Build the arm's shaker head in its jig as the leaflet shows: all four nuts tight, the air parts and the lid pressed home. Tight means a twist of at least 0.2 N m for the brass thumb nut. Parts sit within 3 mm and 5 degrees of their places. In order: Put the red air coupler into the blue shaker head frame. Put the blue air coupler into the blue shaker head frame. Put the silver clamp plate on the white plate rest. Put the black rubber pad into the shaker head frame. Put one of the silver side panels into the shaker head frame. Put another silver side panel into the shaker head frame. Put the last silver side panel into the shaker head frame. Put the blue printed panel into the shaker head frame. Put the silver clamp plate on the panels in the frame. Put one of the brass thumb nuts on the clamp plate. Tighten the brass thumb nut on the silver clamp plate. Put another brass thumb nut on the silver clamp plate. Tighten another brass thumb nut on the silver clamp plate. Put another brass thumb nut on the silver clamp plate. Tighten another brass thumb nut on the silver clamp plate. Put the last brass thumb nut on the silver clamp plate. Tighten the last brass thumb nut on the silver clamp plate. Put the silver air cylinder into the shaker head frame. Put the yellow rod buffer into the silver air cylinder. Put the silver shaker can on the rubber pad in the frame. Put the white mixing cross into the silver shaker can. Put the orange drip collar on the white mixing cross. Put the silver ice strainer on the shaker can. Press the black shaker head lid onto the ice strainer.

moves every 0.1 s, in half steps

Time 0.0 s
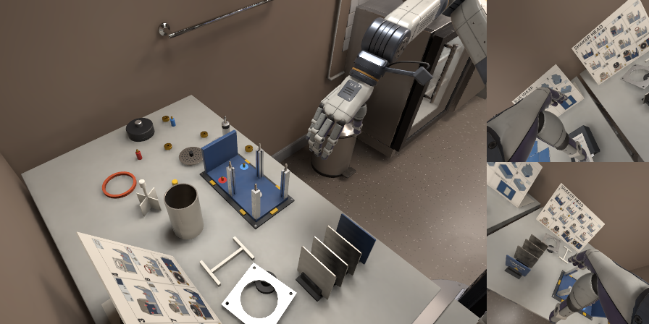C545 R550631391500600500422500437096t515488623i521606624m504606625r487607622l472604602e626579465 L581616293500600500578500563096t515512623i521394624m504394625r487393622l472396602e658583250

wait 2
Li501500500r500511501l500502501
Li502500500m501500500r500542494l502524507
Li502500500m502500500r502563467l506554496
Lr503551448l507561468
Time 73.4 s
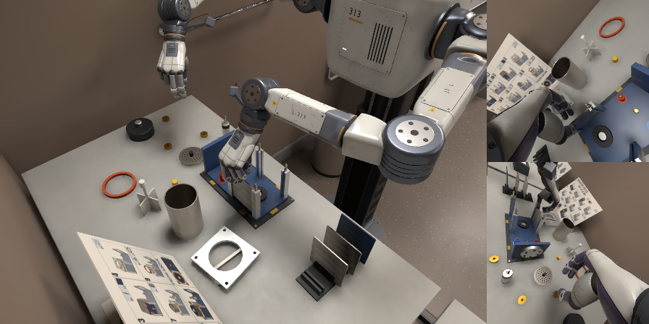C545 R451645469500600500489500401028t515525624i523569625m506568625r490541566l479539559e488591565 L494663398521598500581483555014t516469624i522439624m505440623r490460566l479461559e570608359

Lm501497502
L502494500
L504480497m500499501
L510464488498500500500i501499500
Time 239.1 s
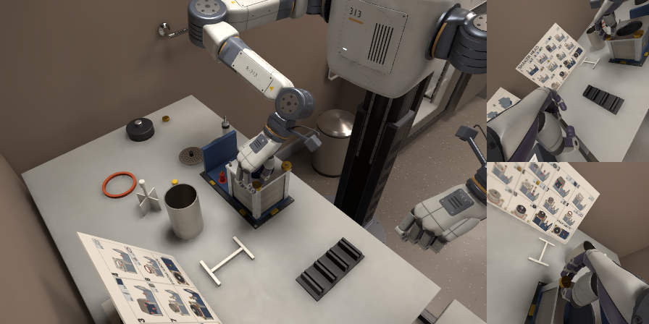C545 R503662387500600500410500456016t510530624i525560625m506563625r490543556l478542551e475593462 L579645337500600500597500524020t517477606i517428608m506456574r490460566l478461559e682592360

R498500502
Rt512525490
hold
R498500502500508500500
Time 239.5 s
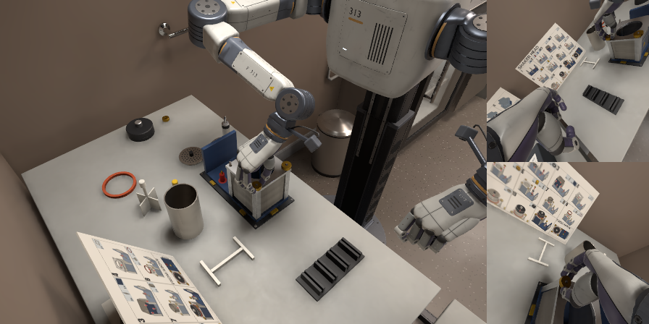C545 R503662387500600500410500457016t511530624i525560626m506563625r490543556l478542551e475593462 L579645337500600500597500524020t517477606i517428608m506456574r490460566l478461559e682592360

R498500502500520500500t513525490i496486494
R498500502500524500500
hold
hold
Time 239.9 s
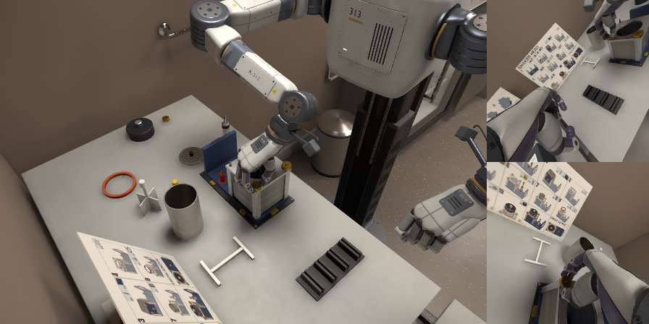C545 R503662387500600500405500467017t512530624i524560625m506563625r490543556l478542551e477594460 L579646337500600500597500524020t517477606i517428608m506456574r490460566l478461559e682592360

hold
Rt507514497i498493498m499493498
Rt499500500i500499500m500499500
Rt500498500i500502500m500502500
Rt500496500i500504500m500504500
R498500502500502500500t502492500i500511500m500509500r500499502l500499501
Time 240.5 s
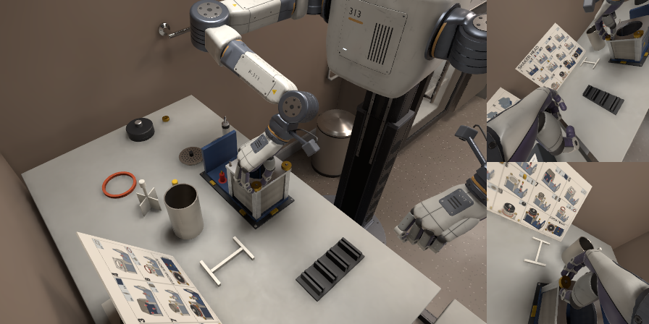C545 R503662388500600500405500468022t512527624i525564626m506565625r490543556l478542551e477594460 L579645337500600500597500524020t517477606i517428608m506456574r490460566l478461559e682592360

Rt503492500i500511499r500497503l501497503
Rt502496501i499507500r500498506l501498505
Ri499502500m500501500r500499504
Rt501501500i499499500r500500503l500500502
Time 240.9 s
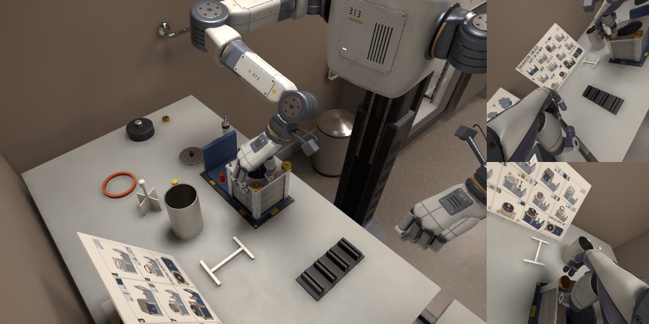C545 R502662388500600500405500469038t514520625i524573625m506573626r490540561l479539555e477594460 L579645337500600500597500524020t517477606i517428608m506456574r490460566l478461559e682592360

Ri500499500r500500502l500500502
Rr500500502
Rr500500502
Rr500500502l501500502
Rr500500502
Rr500500502l500500502
Rl500500501
R500490500
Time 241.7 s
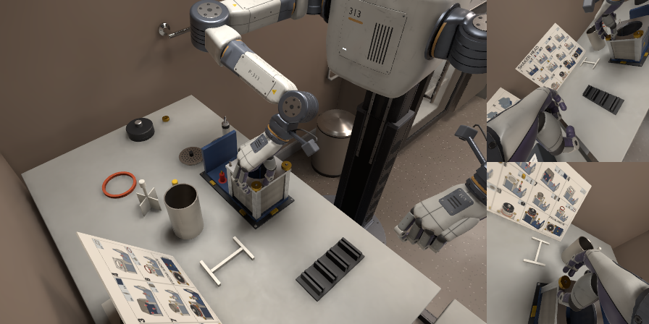C545 R502662388500600500405500469036t515521624i524572625m506572626r490540566l479539559e477594460 L579645337500600500597500524020t517477606i517428608m506456574r490460566l478461559e682592360

R500480500
R500474500
R500478500
R500486500
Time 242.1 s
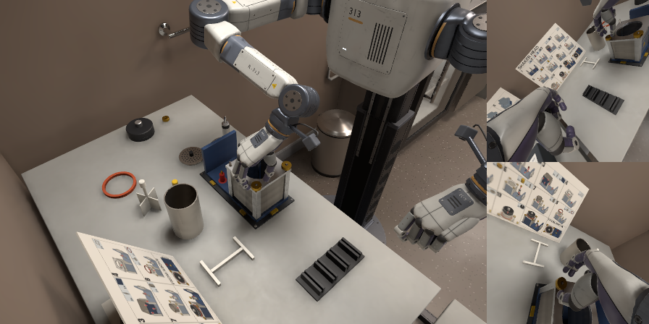C545 R503658388500600500405500469036t515521624i524572625m506572626r490540566l479539559e477592460 L579645337500600500597500524020t517477606i517428608m506456574r490460566l478461559e682592360

hold
hold
hold
R495490507
R491482516500502500500
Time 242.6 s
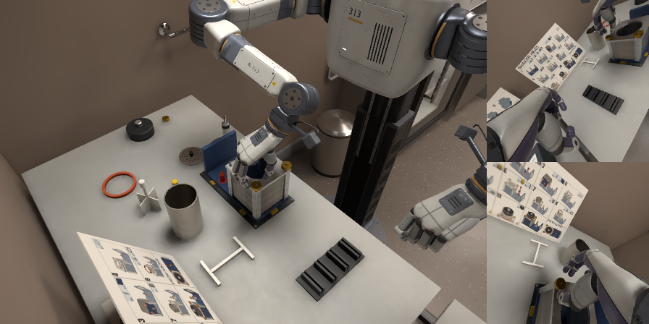C545 R502657388500600500405500468036t515521624i524572625m506572626r490540566l479539559e476592460 L579645337500600500597500524020t517477606i517428608m506456574r490460566l478461559e682592360

R479480530e485478529
R469486546502504500500e477482543
R453490567502506500500e467488567
R443494581500508500500e460494588
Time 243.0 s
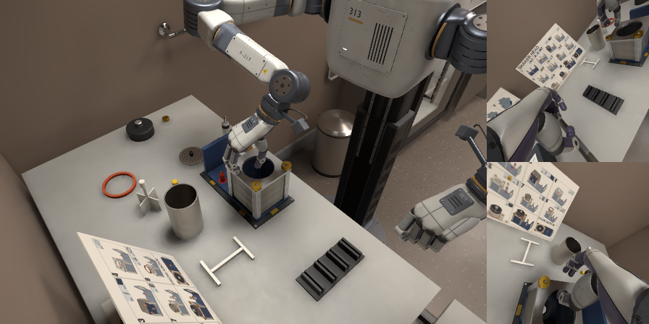C545 R498653395500600500404500471036t515521624i524572625m506572626r490540566l479539559e472588469 L579645337500600500597500524020t517477606i517428608m506456574r490460566l478461559e682591360

R433512597500508500500e461502604
R429522604500508500500e467506613
R425528608500508500500e473508624
R425530608500510500500e481510627
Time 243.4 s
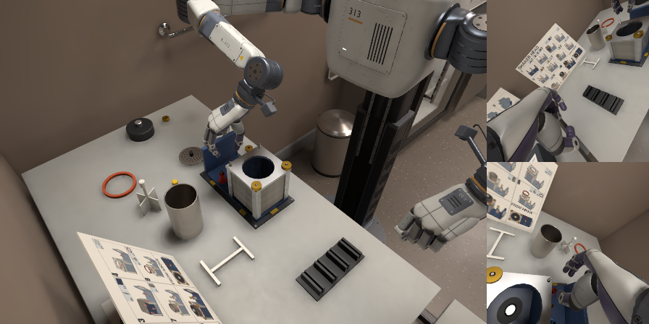C545 R482657417500600500403500477036t515521624i524572625m506572626r490540566l479539559e465589492 L578645337500600500597500524020t517477606i517428608m506456574r490460566l478461559e682592360

R425530608502510500500e491512627
R423530609502510500500e502508628
R425532606500508500500
R425530606500508500500
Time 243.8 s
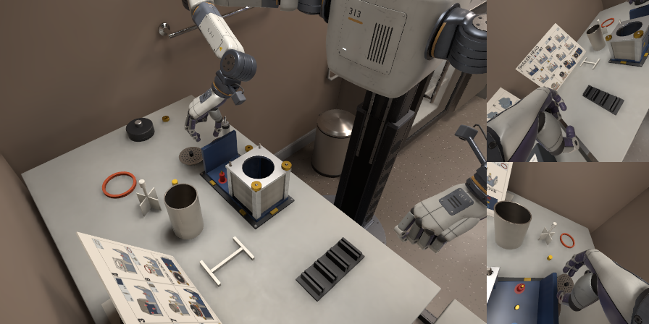C545 R467663439500600500401500483036t515521624i524572625m506572626r490540566l479539559e464591518 L579645337500600500597500524020t517477606i517428608m506456574r490460566l478461559e682592360

R427530606500510500500
R425530608500510500500
R425530608500510500500e543506606
R425530606500508500500e547502595
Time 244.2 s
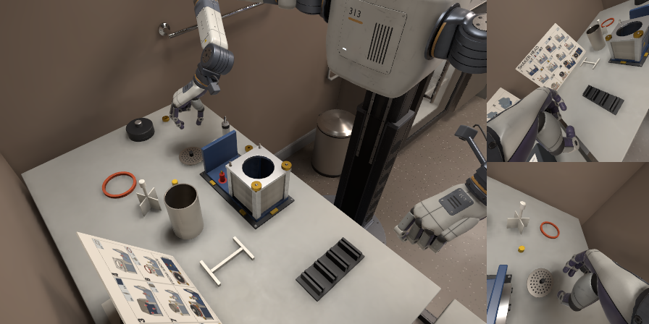C545 R452669460500600500401500489036t515521624i524572625m506572626r490540566l479539559e472594542 L579645337500600500597500524020t517477606i517428608m506456574r490460566l478461559e682592360

R425530606500508502500
R425530606500510502500
R425532608500510500500
R429534604500510500500
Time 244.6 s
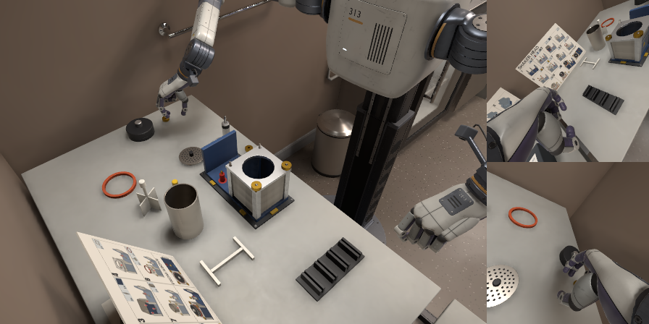C545 R437675482500600500400500496036t515521624i524572625m506572626r490540566l479539559e482595558 L579645337500600500597500524020t517477606i517428608m506456574r490460566l478461559e682592360

R435538594500508502500
R446542578500506502500
R459542558500504500500
R472540539500504500500
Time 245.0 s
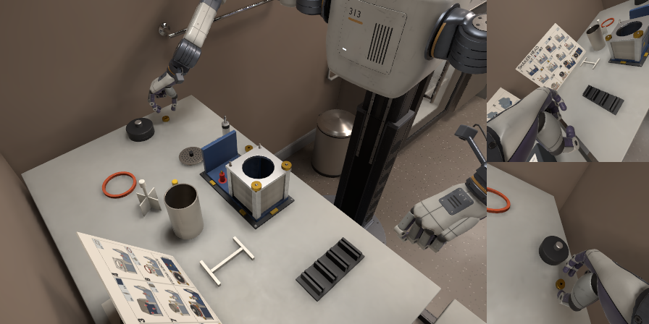C545 R426683498500600500400500500036t515521624i524572625m506572626r490540566l479539559e486596563 L579645337500600500597500524020t517477606i517428608m506456574r490460566l478461559e682592360

R483536521
R495528507
R500518502
R500508500
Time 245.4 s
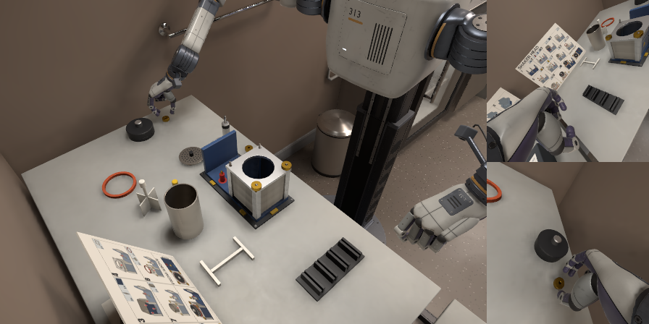C545 R424689501500600500400500501036t515521624i524572625m506572626r490540566l479539559e485596562 L579645337500600500597500524020t517477606i517428608m506456574r490460566l478461559e682592360

hold
hold
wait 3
R500518498
R498532498
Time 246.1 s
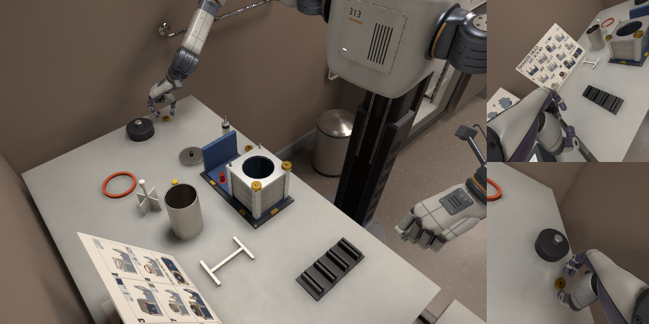C545 R423692501500600500400500501036t515521624i524572625m506572626r490540566l479539559e484597561 L579645337500600500597500524020t517477606i517428608m506456574r490460566l478461559e682592360

R498536498
R498526498
R500516500
hold
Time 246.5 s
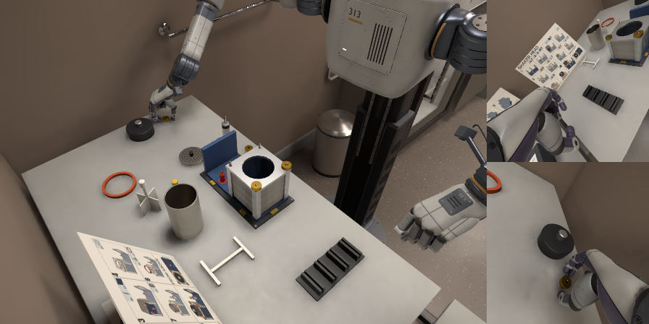C545 R423696501500600500400500501036t515521624i524572625m506572625r490540566l479539559e482598558 L579645337500600500597500524020t517477606i517428608m506456574r490460566l478461559e682592360

hold
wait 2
Rt500504500i500495500m500494500
hold
Rt500504500i500495500
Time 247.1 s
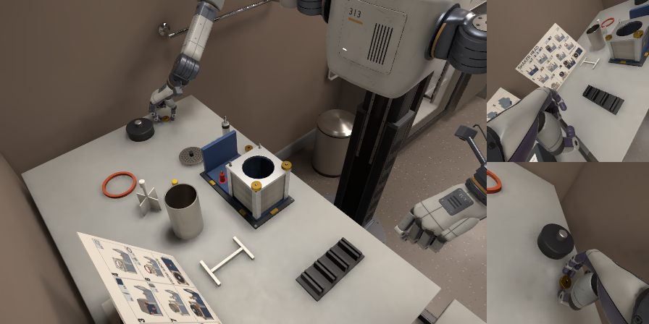C545 R423696501500600500400500501029t515524624i524569625m506568626r490540566l479539559e482598558 L579645337500600500597500524020t517477606i517428608m506456574r490460566l478461559e682592360

Rt500504500i500495500m500494500
Ri500495500m500495500
Rt500504500i500495500m500495500
Rt500499500i500495500m500499500
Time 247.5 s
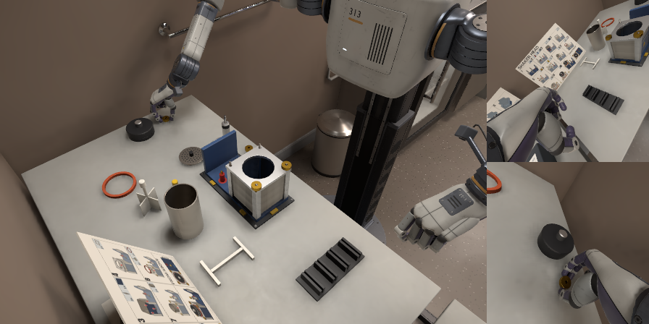C545 R423696501500600500400500501021t515527624i524563625m506563626r490540566l479539559e482598558 L579645337500600500597500524020t517477606i517428608m506456574r490460566l478461559e682592360

Ri500495500
Rt500503499i499499499m500497499
Rt501510498i499498499m500495498r500500498l500500499
Rt501514497i499497499m500494498r500500497l501500497
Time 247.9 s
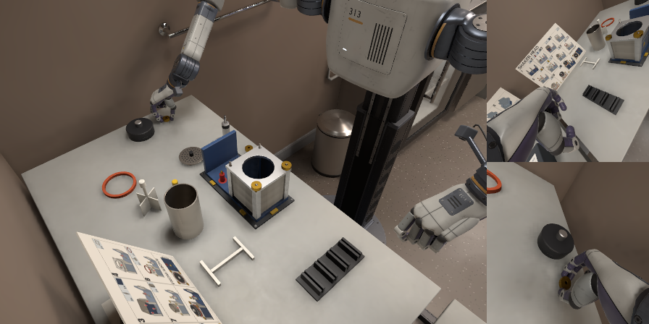C545 R423696501500600500400500501020t515527624i524561625m506562625r490540566l479539559e482598558 L579645337500600500597500524020t517477606i517428608m506456574r490460566l478461559e682592360

Ri499496499
R500494500i499495499r500500497l501501497
R500482500i499494498m499494497r500500497l501500497
R498472500l500500498
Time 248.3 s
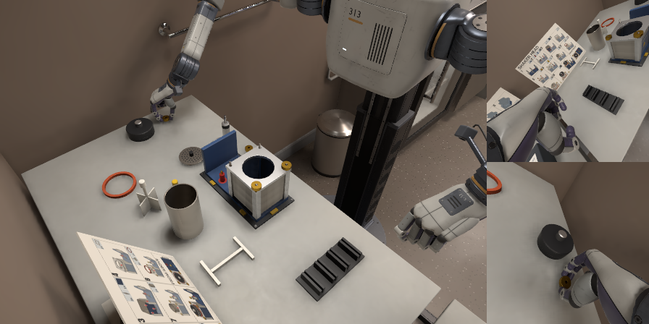C545 R423695501500600500400500501019t515528624i523562626m506562626r490540562l479539555e482598559 L578645337500600500597500524020t517477606i517428608m506456574r490460566l478461559e682592360

R500468500r500500497l500500498
R500476500t501512497m500494498l500500498
R500486500r500501497l500501498
Rt501513497l500501498
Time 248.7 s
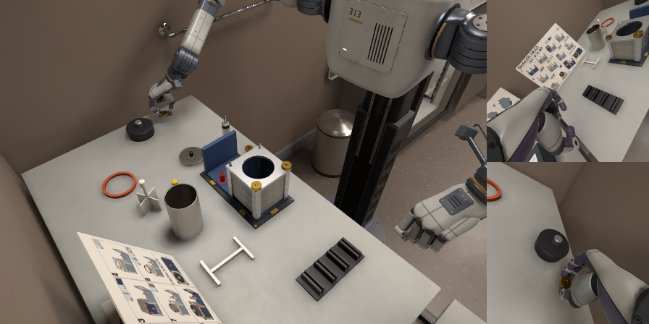C545 R423690501500600500400500501018t515528624i524561625m506562625r490540559l479540553e484597561 L579645337500600500597500524020t517477606i517428608m506456574r490460566l478461559e682592360

R500500500
Rr500501499l500501499
hold
hold
R503488495500498500500r499501499l500501499
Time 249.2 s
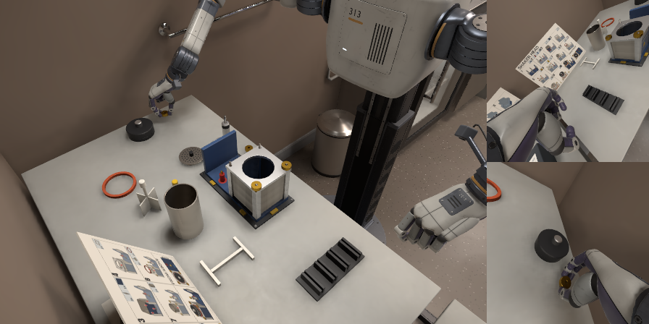C545 R423690501500600500400500501018t515528624i524561625m506562625r490542557l478541551e484597561 L579645337500600500597500524020t517477606i517428608m506456574r490460566l478461559e682592360

R506474489500494500500
R516460475500486500500
R527456459500478500500
R540450440500468500500
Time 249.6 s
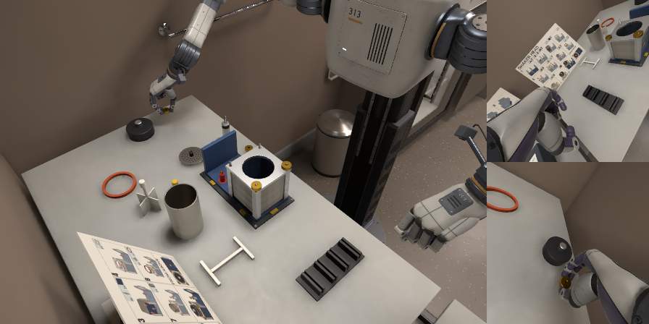C545 R427682495500600500401500490018t515528624i524561625m506562625r490542556l478542551e486596563 L579645337500600500597500524020t517477606i517428608m506456574r490460566l478461559e682592360

R550444424500460500500
R559448409500452500500
R568456399500448500500
R571460394500444500500e478492475
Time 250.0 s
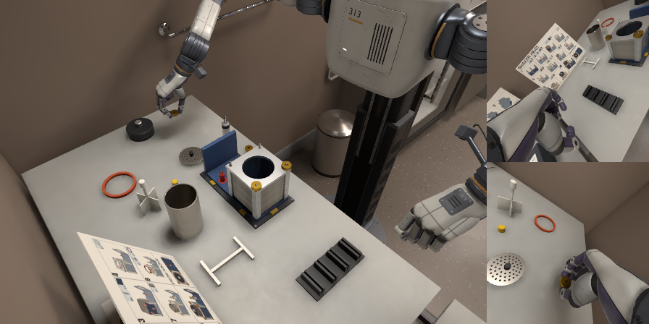C545 R440672476499600501410500457018t515528624i524561625m506562625r490542556l478542551e485595562 L579645337500600500597500524020t517477606i517428608m506456574r490460566l478461559e682592360

R571460394500444498500e472488466 Le500504502
R571460392500442498500e467486459
R571460394500442500500t500512496r500501500e464490453
R571462394500444498500e464482443
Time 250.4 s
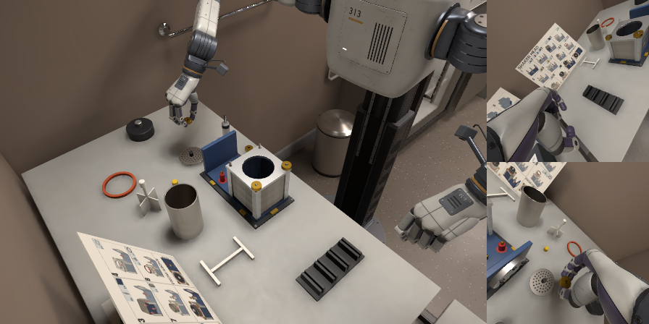C545 R454664455499600501434500425018t515528624i524561625m506562625r490543556l478542551e479593554 L579645337500600500597500524020t517477606i517428608m506456574r490460566l478461559e682592360

R571460394498444498500
R569460395500444500500
R571462394500444500500
R571460392500444498500e462470409
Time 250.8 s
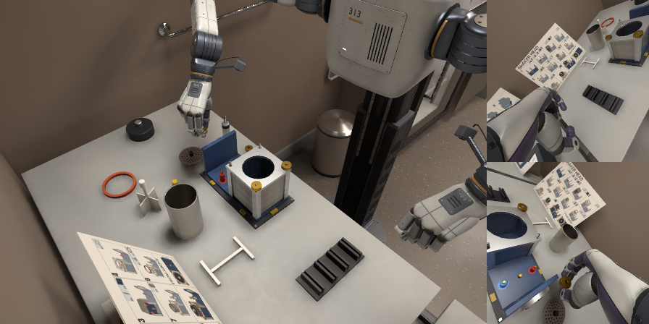C545 R469656433499600501468501405018t515528624i524561625m506562625r490543556l478542551e470589539 L579645337500600500597500524020t517477606i517428608m506456574r490460566l478461559e682592360

R570464397500444498500e469470402
R565472404498448500500e476476405
R560486413498454500500e482484408
R549496429498462498500
